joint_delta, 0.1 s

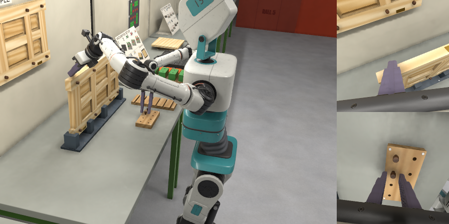R joints 81 64 -93 115 91 -70 -40, 399 -222 48, 0 26 -97, -100 2 0, 31. L joints 124 38 -105 91 87 -59 -137, 644 144 367, 69 -19 -70, -27 -96 0, 0. Torso joints 397. Base. Camera -90 1496 939, 18 -88 -45, -97 -23 6

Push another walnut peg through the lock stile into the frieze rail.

R500499500498501499500469 L497498497498502498499500 B500500500
